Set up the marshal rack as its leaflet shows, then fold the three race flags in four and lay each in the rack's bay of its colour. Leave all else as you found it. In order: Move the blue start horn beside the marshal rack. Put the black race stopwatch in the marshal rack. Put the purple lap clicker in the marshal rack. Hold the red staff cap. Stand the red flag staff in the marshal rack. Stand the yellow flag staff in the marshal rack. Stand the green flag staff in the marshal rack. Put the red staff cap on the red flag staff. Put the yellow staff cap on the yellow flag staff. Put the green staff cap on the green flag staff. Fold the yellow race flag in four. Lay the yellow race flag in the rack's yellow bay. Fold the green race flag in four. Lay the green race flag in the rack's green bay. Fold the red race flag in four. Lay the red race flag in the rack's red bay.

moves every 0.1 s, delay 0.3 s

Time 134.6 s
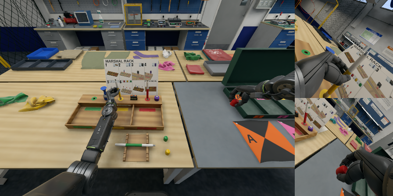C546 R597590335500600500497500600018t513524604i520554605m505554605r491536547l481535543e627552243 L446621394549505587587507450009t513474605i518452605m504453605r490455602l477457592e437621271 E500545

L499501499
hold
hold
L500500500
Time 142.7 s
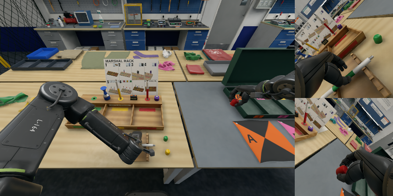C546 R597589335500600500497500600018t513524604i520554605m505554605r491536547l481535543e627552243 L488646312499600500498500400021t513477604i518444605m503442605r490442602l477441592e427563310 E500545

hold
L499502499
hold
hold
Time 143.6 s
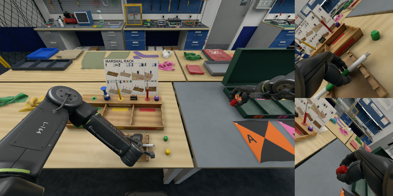C546 R597590335500600500497500600018t513524604i520554605m505554605r491536547l481535543e627552243 L488651312500600500498500400018t513476605i518445605m504445605r490446603l477443592e428565310 E500545

Lt499500500i500504500m500505500r500502499l500506500
L499500499t500497499i499500500m500501500r500502499
Lt500491497i500501499r500503499
Lt501486496i500503499m500501499r500502499
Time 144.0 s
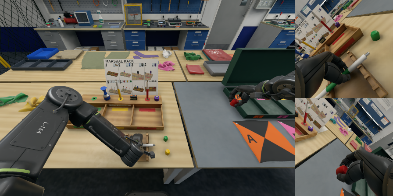C546 R597590335500600500497500600018t513524604i520554605m505554605r491536547l481535543e627552243 L488650312500600500498500400011t513473605i518449605m503450606r489451603l477451592e428565310 E500545

Lt501485495i500505498m500503498
Lt501487496r501504499
Li499506498m500504498r501503499
hold
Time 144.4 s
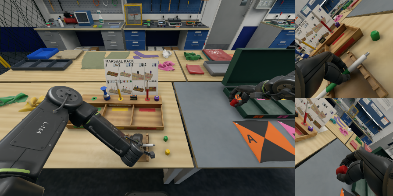C546 R597590335500600500497500600018t513524604i520554605m505554605r491536547l481535543e627552243 L488651312500600500498500400010t513472605i518449605m503450606r489451603l477453592e428565310 E500545

Li500506498r500504499
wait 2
L499496499
L498492499
L498486499500499498500
L496481500500499494500
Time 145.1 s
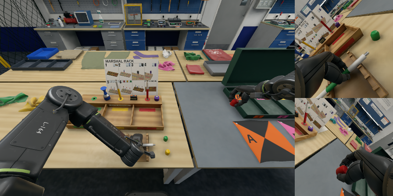C546 R597590335500600500497500600018t513524604i520554605m505554605r491536547l481535543e627552243 L488651312500600500498500400009t513471605i518450605m503450605r489451603l477453592e428565310 E500545

L492478501500498489500
L486477504500498483500
L481477505500497480500
L478476506500497478500
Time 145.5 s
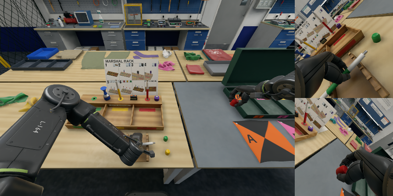C546 R597590335500600500497500600018t513524604i520554605m505554605r491536547l481535543e627552243 L488646312503600500498500400009t514471605i518449605m503450605r489452603l477453592e424562310 E500545

L476475508500497477500e434496462
L475474511501496477500e434502454
L473474514501496477500e435505446
L470474516502496478500t499488496
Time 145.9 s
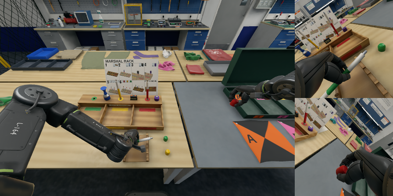C546 R597590335500600500497500600018t513524604i520554605m505554605r491536547l481535543e627552243 L483639314524597500501500400009t514471605i518449605m503450605r489452603l477453592e405559302 E500545

L467474517502496478500
L466475517502496478500
L464476517502495478500
L464477519503494478500
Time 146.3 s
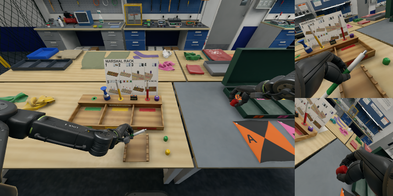C546 R598590335500600500497500600018t513524604i520554605m505554605r491536547l481535543e627552243 L476630319547588502505500400009t514471605i518449605m503450605r489452603l477453592e386560285 E500545

L461478521504491479500
L459479524505490480500
L456480525505488481500
L456482525505488482500
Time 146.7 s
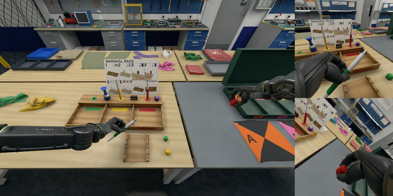C546 R598590335500600500497500600018t513524604i520554605m505554605r491536547l481535543e627552243 L465622325567574507511500401009t513471605i518449605m503450605r489452603l477453592e376560268 E500545

L460485523504490485500
L467488520504492488500
L472490518503493490500
L476491517503493491500
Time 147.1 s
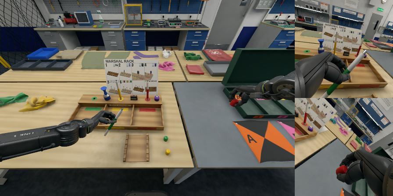C546 R598590335500600500497500600018t513524604i520554605m505554605r491536547l481535543e627552243 L452616334579558520523501403009t513471605i518449605m503450605r489452603l477453592e372561257 E500545

L476492518503493491500t498488496i499507498r501503499
L476493517503494491500
L474493518503494491500
L472493519503493491500
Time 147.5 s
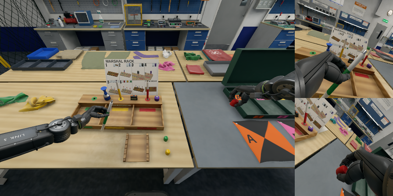C546 R598590335500600500497500600018t513524604i520554605m505554605r491536547l481535543e627552243 L443612341584547528532501405009t513471605i518449605m503450605r489452603l477453592e371563252 E500545

L467492524504491489500
L462492530505489486500
L457492535506487485500
L454492538507485487500
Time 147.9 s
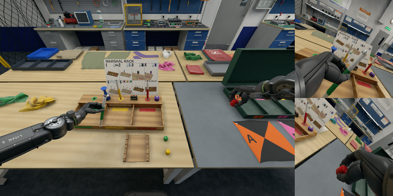C546 R598590335500600500497500600018t513524604i520554605m505554605r491536547l481535543e627552243 L436610346586539534537501407009t513471605i517449605m503450605r490452603l477453592e372572248 E500545

Rt502516495 L453492540507484488500
L454491542507484490500
L454492544508483490500e519530522
L455494546508483490500e522528528
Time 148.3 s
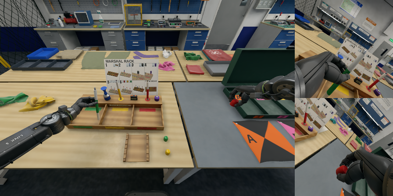C546 R598590335500600500497500600018t513524604i520554605m505554605r491536547l481535543e627552243 L422607358585524547549500413009t513471605i517449605m503450605r490453603l477453592e376585247 E500545

L458496548507483491500e526527535
L463497550507484492500e530524541
L470499551505485494500e533520546
L475501551505486495500e535514550
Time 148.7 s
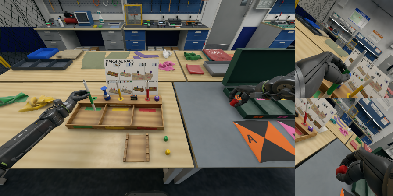C546 R598590335500600500497500600018t514524604i520554605m505554605r491536547l481535543e627552243 L407605372577511563563500422009t513471605i517449605m503450605r490453603l477453592e382593255 E500545

L484504544503489497500e532509545
L492506533e527505537
L499507521
L501506511
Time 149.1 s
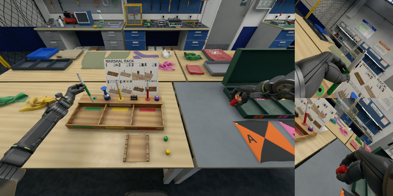C546 R598590335500600500497500600018t514524604i520554605m505554605r491536547l481535543e627552243 L396605388567501574574499433009t513471605i517449605m503450605r490453603l477453592e392599268 E500545

hold
L501502501
Rt500516495
hold
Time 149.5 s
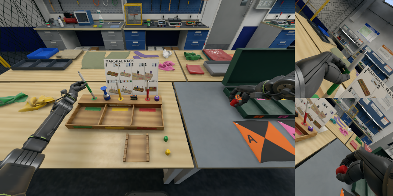C546 R598590335500600500497500600018t514524604i520554605m505554605r491536547l481535543e627552243 L395608395564500577577499436009t512471605i517449605m503450605r490453603l477453592e397599274 E500545

hold
hold
hold
hold
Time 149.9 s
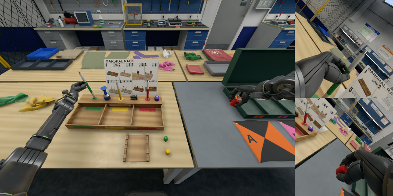C546 R598590335500600500497500600018t513524604i520554605m505554605r491536547l481535543e627552243 L395608396564500577577499436009t512471605i517449605m503450605r490453603l477453592e398600275 E500545

hold
L500498499
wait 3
L501499498501500502500
L502500498502500505500
L503501498504500508500
L503501498505500510500
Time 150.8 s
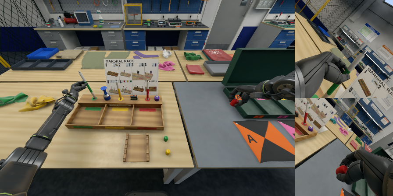C546 R598590335500600500497500600018t513524604i520554605m505554605r491536547l481535543e627552243 L395608396564500577577499436009t512471605i517449605m503450605r490453603l477453592e398600275 E500545

L502502498505500509500
L501502498
L500502499502500504500
Rt499515495
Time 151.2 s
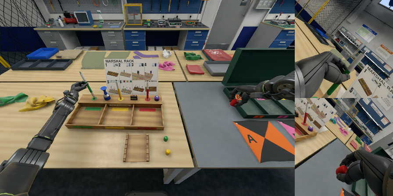C546 R598590335500600500497500600018t513524604i520554605m505554605r491536547l481535543e627552243 L396609395564503577576510436009t512471605i517449605m503450605r490453603l477453592e400602275 E500545

hold
L500499499t500488497r499502499
hold
hold
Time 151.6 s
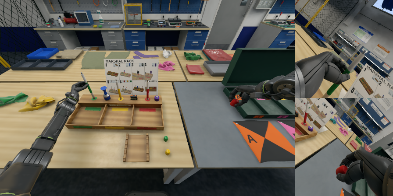C546 R598590335500600500497500600018t513524604i520554605m505554605r491536547l481535543e627552243 L396609395564504577576513436009t512471605i517449605m503450605r490453603l477453592e401602275 E500545

hold
hold
hold
hold
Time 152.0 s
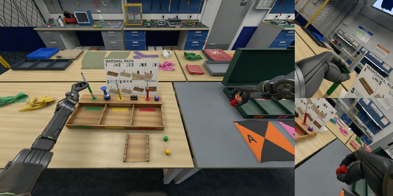C546 R598590335500600500497500600018t512524604i520554605m505554605r491536547l481535543e627552243 L396609395564504577576514436009t512471605i517449605m503450605r489453602l477453592e401603275 E500545

L500500498
L500502498
L500504498
L500505499
L500504499
L500503499
L500503499
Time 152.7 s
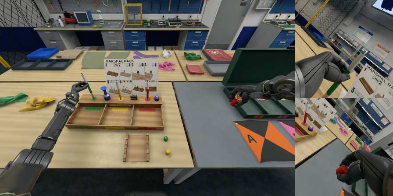C546 R598590335500600500497500600018t512524604i520554605m505554605r491536547l481535543e627552243 L396610395564504577576513436009t512471605i517449605m503450605r489453602l477453592e402603275 E500545

L500503499
hold
hold
hold
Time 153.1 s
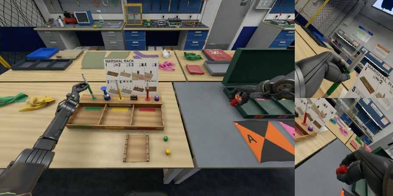C546 R598590335500600500497500600018t512524604i520554605m505554605r491536547l481535543e627552243 L396612395564504577576514436009t512471605i517449605m503450605r489453602l477453592e403603276 E500545

Rt501516495
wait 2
L500501498
L500503498
L500506498t499488495i501508497r501501500
L499507499
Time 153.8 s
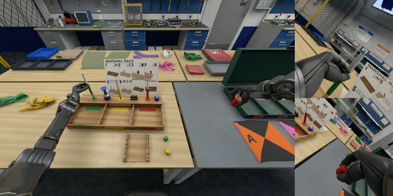C546 R598590335500600500497500600018t513524604i520554605m505554605r491536547l481535543e627552243 L396612395564504577576513436009t512471605i517449605m503450605r489453602l477453592e403603276 E500545

L499508499
L500508499
L500508498
L500507498
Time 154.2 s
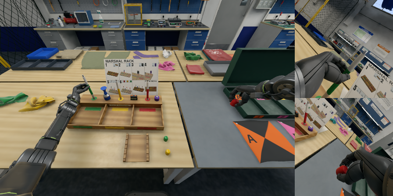C546 R598590335500600500497500600018t513524604i520554605m505554605r491536547l481535543e627552243 L396614395564504577576513436009t512472604i518450605m503451605r489452603l477453592e404604276 E500545

L500507499
L500507499
L501507500
L501508499
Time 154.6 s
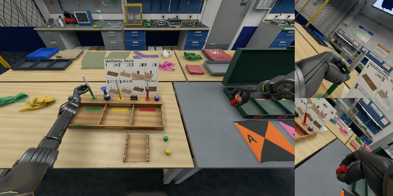C546 R598590335500600500497500600018t513524604i520554605m505554605r491536547l481535543e627552243 L396617395564504577576513436009t512472604i518450605m503451605r489452603l477453592e405604277 E500545

L500507499
L499507499
L499506500
L500507500
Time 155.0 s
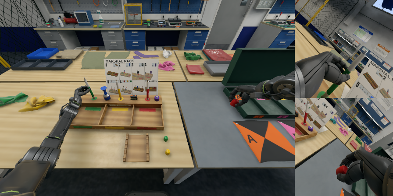C546 R598590335500600500497500600018t513524604i520554605m505554605r491536547l481535543e627552243 L396619395564504577576513436009t512472604i518450605m503451605r489452603l477453592e407604278 E500545

hold
hold
hold
L499499499
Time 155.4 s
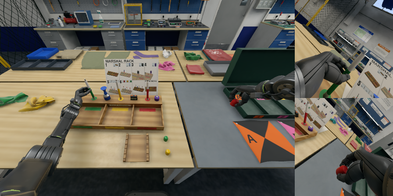C546 R598590335500600500497500600018t513524604i520554605m505554605r491536547l481535543e627552243 L396622396564504577576514436009t513472604i519450605m503451605r490452603l477453592e408604280 E500545

hold
hold
hold
hold
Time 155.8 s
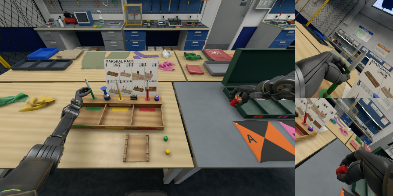C546 R598590335500600500497500600018t513524604i520554605m505554605r491536547l481535543e627552243 L396622396564504577576513436009t513472604i519450605m503451605r490452603l477453592e408604280 E500545

Rt502516495 Lt500488497i499507498m500502500r500502499
Lt500493498i499504499m500501500r500501499
Lt500499500i500501500m500501500r500501500
Lt500501500i500499500m500499500r500499500l500499500
Lt500502500i501498500m500498500r500498500l500498500
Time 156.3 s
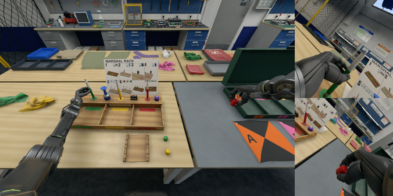C546 R598590335500600500497500600018t513524604i520554605m505554605r491536547l481535543e627552243 L396622396564504577576513436009t513472605i518449605m503450605r489452603l477453592e408604280 E500545

Li500498500m500497500r500497500l500497500
Lt500502500i500497500m500497500r500496500l500496500
Lt500503500m500497500
Lm500497500r500494500l500494500
Lt499502500l500494500
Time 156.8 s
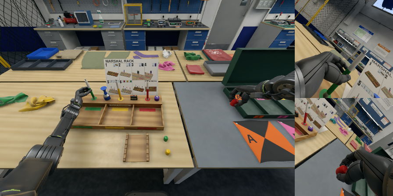C546 R598590335500600500497500600018t514524604i520554605m505554605r491536547l481535543e627552243 L396622396564504577576513436015t513474605i519447605m503448605r489449603l477450592e408604280 E500545

Li499499500l500494500
Lt500504500i499496500m500496500r500496499l500493500
Lt500507500i499493500m500493500r500494499l500492500
Li500494500
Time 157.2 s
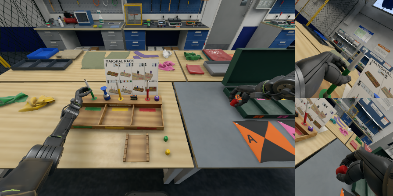C546 R598590335500600500497500600018t514524604i520554605m505554605r491536547l481535543e627552243 L396622396564504577576513436019t513477605i518445605m503445605r489444603l477444592e408604280 E500545

Lr500496500
hold
Rt500515495
hold
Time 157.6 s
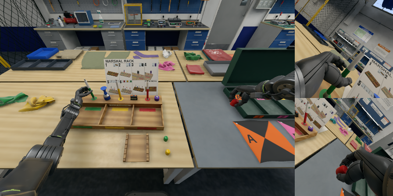C546 R598590335500600500497500600018t513524604i520554605m505554605r491536547l481535543e627552243 L396622396564504577576513436033t513484605i518438605m503438605r489437602l477436592e408604280 E500545

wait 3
R489497504500499500500 L494498493
R477495511 L488497487
R461492519500498500500 L482496480
R450490526500497500500 L479495476499500500500t500502500i500498500m500498500r500498500l500498500
R445489530501496500500 L484494474496500501500t500503500i500496500m500496500r500496500l500496500
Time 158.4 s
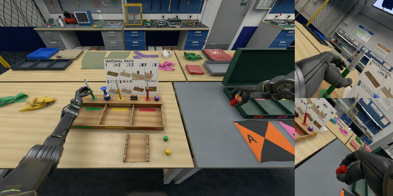C546 R596589336500600500496501600018t513524604i520554605m505554605r491536547l481535543e627551245 L396621395564504577576514436033t513484605i518438605m503438605r489437602l477436592e407604278 E500545

R445490532501496500500t500516495 L490493474491499503500r500497500
R446493531501496500500t500519494i500493498m499489495e478479553 L499492473486499505500i500498500
R446496531500496500500t500521493i499492498m499488495e475480552 L506492472483499507500
R446497532501496501500t501522492i499492497m499487494e471481551 L511492471481499508500
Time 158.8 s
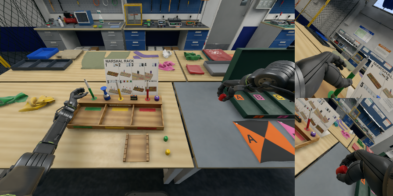C546 R582587344500600499493501600018t513524604i520554605m505554605r491536547l481535543e624545260 L390620388563506577576512436037t513486605i518435605m503435605r489435602l477433592e399605269 E500545

R446496533501496501500 L514492471480499508500t500503500i500498500m500498500r500498500l500498500
R445496534501496501500i499494498 L515495471480500508500
R444496535501496500500 L515498471481501509500
R442498534501496500500 L515501471483505512500
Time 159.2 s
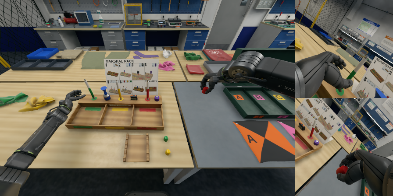C546 R565585355500600499489501599016t513525604i520552604m504554605r491536547l481535543e615539276 L392618380561525575577506436040t513487605i518434605m503434605r489434602l477432592e385595258 E500545

R442499533501496500500 L516501470485508514500
R442501533501496501500 L517500470487511515500
R444501534502496501500e449498538 L518499470487512515500
R444503537502496501500 L520500471488512515500
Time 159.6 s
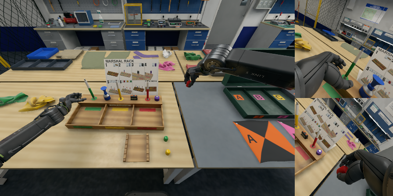C546 R544585367500600499484501599016t514525604i520552605m503554605r491536547l481535543e602536291 L397618370558548566575502433044t512489605i518433605m503432605r489432602l477430592e376579254 E500545

R444504539503496501500t499520493i499493498 L523501471488512515500
R443507541503497501500 L527503470488512515500
R444509540503497501500 L529504470488512515500
R448511535503496501500 L531506470488512515500
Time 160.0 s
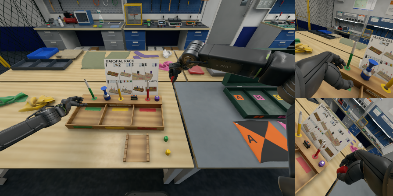C546 R526586379500600500479500598016t514525604i520552605m503554605r491536547l481535543e585536303 L403620361555565552566504425044t512489605i518433605m503432605r489432602l477430592e372569252 E500545

R454512529503496501500 L533507470488513515500
R463513519503497500500 L536508469488513515500
R470513511503498500500 L537507469488512515500
R477512504 L533506473490510512500
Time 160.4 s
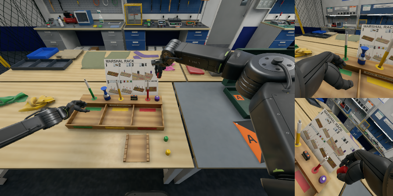C546 R511588390499600501476499597016t513525604i520552605m503554605r491536547l481535543e566541311 L411622352550578538557503418044t512489605i518433605m503432605r489432602l477430592e372565251 E500545

R483511502 L526504479493508510500
R490509500t499517494i499496499m501488495 L517502487
R494507498t498514496i499498499m501490496 L509501494498503503500
R499503498
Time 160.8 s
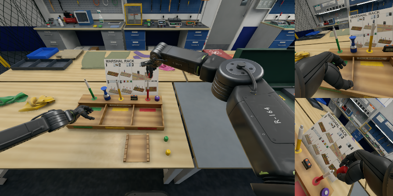C546 R501593394499600503473497596016t513525604i520552604m503554605r491536547l481535543e556545312 L422625342541589522546501411044t512489605i518433605m503432605r489432602l477430592e372566252 E500545

Ri499497499
Rt500515495 L501499499
hold
hold
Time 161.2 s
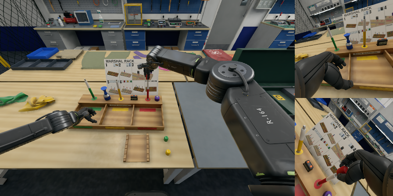C546 R498595394499600504473496596017t512524604i520552604m504555605r491536547l481535543e554546313 L425626340538591518543500410044t512489605i518433605m503432605r489432602l477430592e372567253 E500545

hold
hold
hold
hold
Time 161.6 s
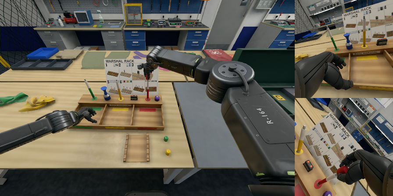C546 R498595394499600504474496596016t512524604i520552604m504555605r491536547l481535543e554546313 L425626340538591518543500410044t512489605i518433605m503432605r489432602l477430592e372567253 E500545

R503499498 L502499499
hold
hold
L502499499
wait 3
R501500497500500499500t501514496m501489495
